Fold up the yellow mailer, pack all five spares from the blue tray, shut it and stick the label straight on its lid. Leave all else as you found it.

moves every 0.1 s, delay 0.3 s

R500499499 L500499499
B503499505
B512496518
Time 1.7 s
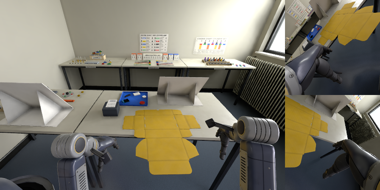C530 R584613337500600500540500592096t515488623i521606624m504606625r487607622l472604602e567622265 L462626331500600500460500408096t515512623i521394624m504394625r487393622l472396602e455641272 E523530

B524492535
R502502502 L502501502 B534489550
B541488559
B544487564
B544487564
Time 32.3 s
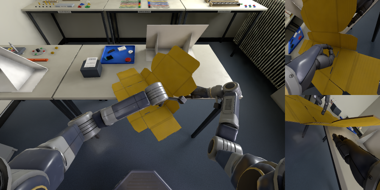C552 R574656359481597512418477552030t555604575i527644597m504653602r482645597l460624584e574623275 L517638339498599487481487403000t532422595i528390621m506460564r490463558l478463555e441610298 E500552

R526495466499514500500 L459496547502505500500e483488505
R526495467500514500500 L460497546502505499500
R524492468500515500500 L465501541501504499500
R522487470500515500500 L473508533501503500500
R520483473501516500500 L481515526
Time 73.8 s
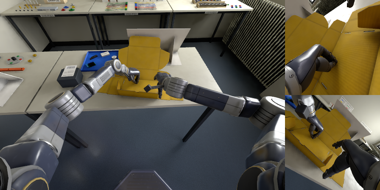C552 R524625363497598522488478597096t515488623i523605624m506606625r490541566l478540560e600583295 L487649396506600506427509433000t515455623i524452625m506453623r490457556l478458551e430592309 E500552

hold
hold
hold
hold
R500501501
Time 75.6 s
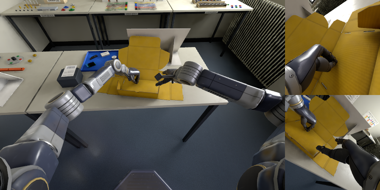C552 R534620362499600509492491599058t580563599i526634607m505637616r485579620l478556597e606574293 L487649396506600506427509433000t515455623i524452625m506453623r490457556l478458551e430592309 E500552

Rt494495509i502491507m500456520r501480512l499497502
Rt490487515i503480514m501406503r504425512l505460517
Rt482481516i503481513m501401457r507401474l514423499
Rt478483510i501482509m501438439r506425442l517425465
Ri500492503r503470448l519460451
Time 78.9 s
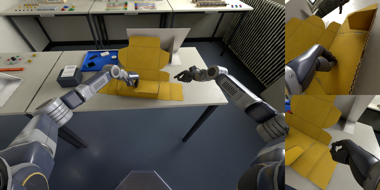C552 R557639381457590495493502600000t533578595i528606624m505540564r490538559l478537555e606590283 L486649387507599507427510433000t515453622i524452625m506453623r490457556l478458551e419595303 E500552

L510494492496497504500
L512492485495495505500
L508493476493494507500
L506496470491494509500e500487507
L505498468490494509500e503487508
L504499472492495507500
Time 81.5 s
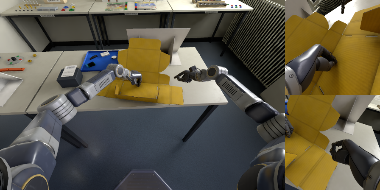C552 R557639381457590496493501600000t533578595i528606624m505540564r490538559l478537555e606590284 L490650389506600506429509430000t515451622i523453624m505454623r490457556l478458551e423593306 E500552

R493525506501501507500
R491521505501501507500
R487510502501500506500
R484499497502500505500e498505498
R486490490502501504500
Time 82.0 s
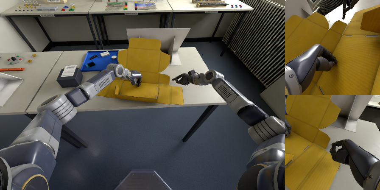C552 R555648384450587496494501600000t533578595i528606624m505540564r490538559l478537555e602596284 L490649389506600507429509430000t515451622i524453624m505454623r490457556l478458551e423593306 E500552

R489484484502501503500i501504497
R485482481504499500500i502504497
R481482482505497496500i503504496
R480486487505493493500i503504496
R481490493505490490500i502503496
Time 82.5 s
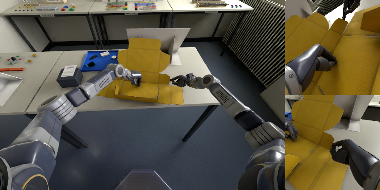C552 R549646380443582500495497600000t533579595i527606624m505540564r490538559l478537555e602600280 L490649389506600506429509430000t515451622i524453624m505454623r490457556l478458551e423593306 E500552

R483492497505488488500i502503497
R484495500504487488500i501503498e498484518
R486496502502487488500i501505497
R487497504501487487500i501505498
R486499506500487487500i500499501
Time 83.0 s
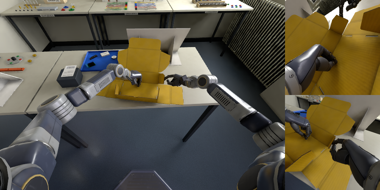C552 R540640375453588502483489598000t533579595i529609620m505540564r490538559l478537555e605596280 L490649389506600507429509430000t515451622i524453624m505454623r490457556l478458551e423593306 E500552

R485500508499488487500
R484501510498488487500i500496503
R483502511498489487500i500498502
R483505514497490486500i500498501
R484508517497490486500
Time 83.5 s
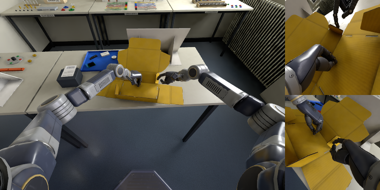C552 R533639377478597494455495589000t533579595i529612619m505540564r490538559l478537555e600587292 L490649389506600507429509430000t515451622i524453624m505454623r490457556l478458551e423593306 E500552

R485511518497493487500i500499500
R488512517498497489500i500501500
R493508510
hold
R501504500500501499500i500506499
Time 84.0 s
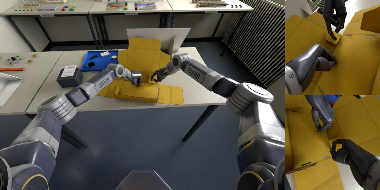C552 R526643385505599486440514579000t533579595i529608621m505540564r490538559l478537555e582580308 L491649389507600507429509430000t515451622i524453624m505454623r490457556l478458551e423593306 E500552

Ri500507498
hold
R501501499i499507498
R507488490499506499500i499508497e515489497
R514474481499512499500i499509497e530481491 L498508497
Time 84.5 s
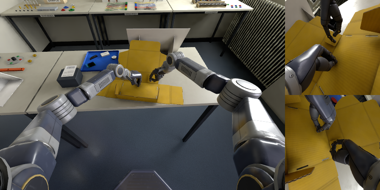C552 R524644388510599487441516579000t533579595i529604623m505540564r490538559l478537555e577579311 L490650390506600507430509430000t515451621i524453624m505454623r490457556l478458551e423593306 E500552

R522473479500516500500e533482488 L497506497
R526479482500518500500i500501500e529485487 L497502497i495514493
R526482487499518500500i500497501 L498494497
R523481491499516500500 L498483498
R519474491500512500500i500497501 L497467498t504474484e491484503
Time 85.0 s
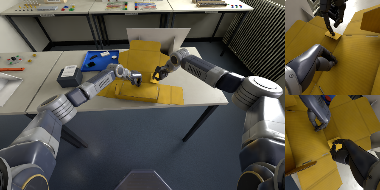C552 R530636381508599486453517587000t533579595i528614620m505540564r490538559l478537555e588573306 L491650389506600506429509430000t515451621i524453624m505454623r490457556l478458551e423593305 E500552

R514469488500508500500 L493460495500498499500m499512492e486481503
R503475483500502500500 L479465489497493498500
R492486479501497500500 L464475483495489497500t504475485
R485493477502493500500 L454481481494487496500t504474484m499513492
R483495476502492501500e506498495 L450484479493485495500i495517491e465499476
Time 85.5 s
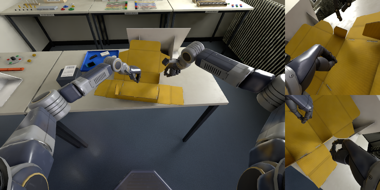C552 R541625376504599484476517596000t533579595i528610621m505540564r490538559l478537555e599565299 L489640388506600506430508429000t515451621i523452625m505454623r490457556l478458551e418587305 E500552

R482496475502491501500 L449485478493485495500e466498474
R483496475502491501500 L449485478493485496500e469499472
R483497475502492501500 L450485477493485496500i495516492e473499472
R484496475502492501500 L450484478493485496500e476497472
R484496475501491501500 L449484478492484496500e478496472
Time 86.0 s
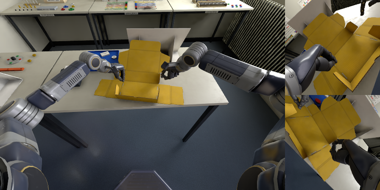C552 R535618363505599488466513593000t533579595i528610621m505540564r490538559l478537555e604563296 L465627377513599498451504413000t515450621i523452625m505454623r490457556l478458551e399586293 E500552

R484497477501492501500 L452486479493485496500i495515492e482496474
R490498485501495500500 L471492487496492497500e490497485
L491497495498498499500e498498498
hold
hold
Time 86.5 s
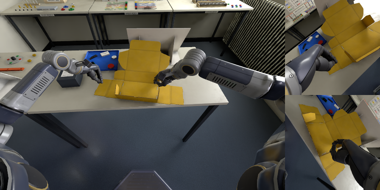C552 R525616351505600492451509587000t533579595i528610621m505540564r490538559l478537555e606563294 L438618365523597490479495402000t515450621i524452625m505454623r490457556l478458551e385585277 E500552

hold
hold
R501499498 L501499498
L501499497
L501499498
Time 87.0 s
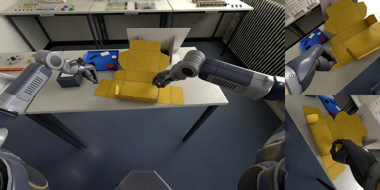C552 R525616349505600492450509586000t533579595i528610621m505540564r490538559l478537555e605562294 L435618364524596489480494402000t515450621i523452625m505454623r490457556l478458551e384585275 E500552

hold
hold
Lt505477487i498507497m500511494
Lt519472485i504482504m501496502r500502504l500501501
Lt532466478i507445500m502455510r500502531l502504513
Lt539462470i504419481m501412495r496470561l497492541
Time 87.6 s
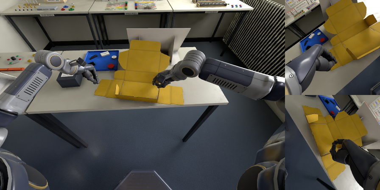C552 R525616349505600492450509586000t533579595i528610621m505540564r490538559l478537555e606563294 L436618364524597489480494402000t515450621i523452625m505454623r490457556l478458551e384585275 E500552

Lt532465464i501432472m499406479r490414550l487451550
Lt509473469i497457472m497436470r492396511l480416520
Lt504485479i497483484m498477483l482430497
Lt500495492i497496495m499497497r501471480l493466485
Lt504506505i500507507m500527517r501504502l498495496
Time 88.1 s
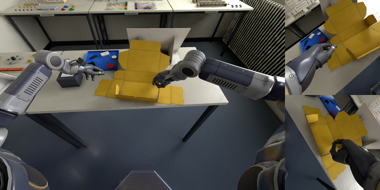C552 R525616349505600492450509586000t533579595i528610621m505540564r490538559l478537555e606563294 L436618364524597489480494402023t555412594i530374613m506374624r486431618l476452592e384585275 E500552

Lt496512514i501517515m500580514r504554521l502518511
Lt486518518i502522517m501604475r507597498l512562508
Lt476519514i501523515m501578441r507592456l519578475
Lt479514508m501532444r504552441l515558456
Lt487506502
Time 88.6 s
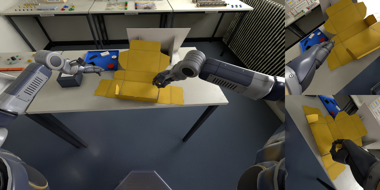C552 R525616349505600492450509586000t533579595i528610621m505540564r490538559l478537555e606563294 L436618364524597489480494402003t556405584i528369609m504405627r485389618l460393598e384585275 E500552

Lt496503500i500504502m500499493l503501481
Lm500500498r500499494l501499492
B503503498
B511510492
B522520484
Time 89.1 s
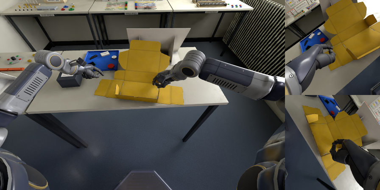C552 R525616349505600492450509586000t533579595i528610621m505540564r490538559l478537555e606563294 L436618364524597489480494402000t532420595i529389621m505460565r491463562l478463559e384585275 E500552

R497501502 B532529477
Lt500501500 B539535473
B541537472
B539535473
B533529476
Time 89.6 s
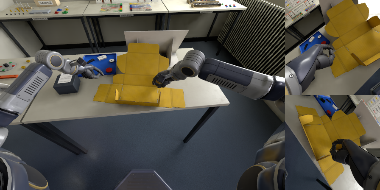C552 R524616350504600493450509586000t533579595i528610621m505540564r490538559l478537555e604563296 L435617365523597489480494402000t533421594i529390622m505460564r490462559l478463554e383585277 E500552

B524522482
B513512490
hold
hold
hold
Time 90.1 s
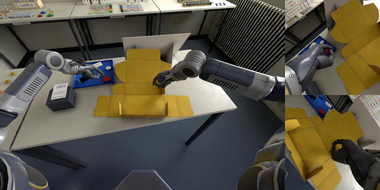C552 R525616348505600492450509586000t533579595i528610621m505540564r490538559l478537555e607562292 L436618363524596489480493402000t533422594i529390622m505460564r490462559l478463554e385585274 E500552

hold
hold
hold
hold
hold
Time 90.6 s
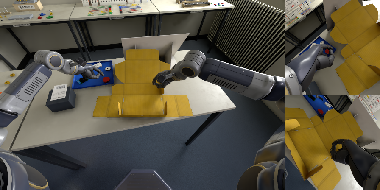C552 R525616349505600493450509586000t533579595i528610621m505540564r490538559l478537555e605563295 L435617364524597489480494402000t533422594i529390622m505460564r490462559l478463554e384585276 E500552

hold
hold
R493522500500498500500 L500518500500500496500
R486544501500496500500 L500537500500500491500
R483551500500495501500e486528508 L499544499501500489500
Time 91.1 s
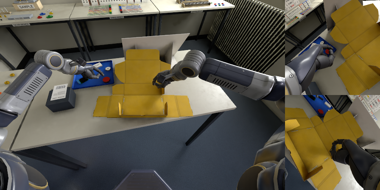C552 R525616349505600492450509586000t533579595i528610621m505540564r490538559l478537555e606563294 L436618364524597489480494402000t533422594i529390622m505460564r490462559l478463554e384585276 E500552

R485548500500495501500e487525506 L499542499501499490500
R489542499e489523504 L501538498501499491500
R493535499501498500500e491520502 L503533499501500491500
R497527499e494515500 L504529500500500492500
R499521499 L506525500500500493500
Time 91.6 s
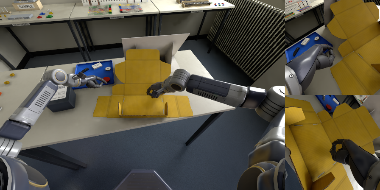C552 R518639350505600492444510582000t533579595i528610621m505540564r490538559l478537555e601574297 L436637364539591490480497402000t533422594i529390622m505460564r490462558l478463554e389598270 E500552

R500513499 L511517500500500494500
R501509498 L516508499500499494500
R501509498i501500500 L514498494501499495500e503506493
L511489488502499495500e498505486
L511483483503499497500
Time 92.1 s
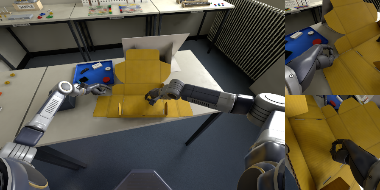C552 R516650351504600494443507582000t533579595i528610621m505540564r490538559l478537555e598581297 L440650365551585490480500402000t533422594i529390622m505460564r490462558l478463554e395608268 E500552

L513481481503501500500i501500499
L517482483505506504500
R501507499 L519485487507510508500
L518489492507512511500i502500500
Ri502499501 L516493496506513512500i502501501
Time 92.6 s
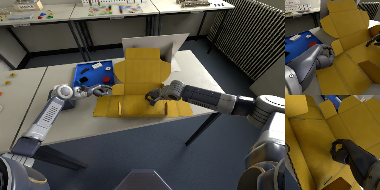C552 R516650351502600496443505582000t533579595i528610621m505540564r490538559l478537555e599582297 L447643358556583494480507402000t533422594i528390621m505460564r490462558l478463554e395611261 E500552

L515495500505514512500i502502501
L513497502503514513500i501501501
Ri501500500 L514498504502513513500
L516499505501513513500e499479530
L517501506500513514500e502477534
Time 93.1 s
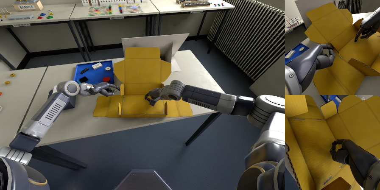C552 R516650351502600496443505582000t533579595i529609622m505540564r490538559l478537555e599582297 L456638355535593494456511411000t533422594i529391622m505460564r490462558l478463554e393607265 E500552

L518502508500512514500i500499499
L519506511499511514500
Ri501501500 L518510514499510515500
L516514515499507513500
Ri501501499 L513515514499503511500
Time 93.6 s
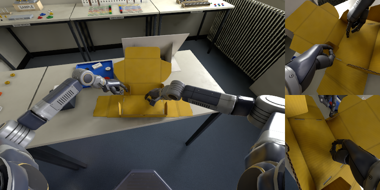C552 R516650351502600496443505582000t533579595i529609622m505540564r490538559l478537555e599582296 L463639358510599490436499423000t533422594i529391622m505460564r490462558l478463554e394597282 E500552

Ri501502499 L507510509i500499500
Ri501501499 L501506503500500502500
Ri501499500 Li500494498
hold
L498503499499499502500i500493498
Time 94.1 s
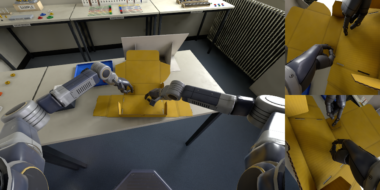C552 R516650351503600496443505582000t533579595i529611621m505540564r490538559l478537555e598583297 L470644365489599488430484430000t533422594i529395623m505460564r490462558l478463554e404590297 E500552

Ri502498501 L491490491499494502500i500492497
L482475484499489501500e480488489
Ri501498501 L474471485499485500500i499496498
Ri500498501 L471477487499483500500i499500500
L472481493499482500500i500503501
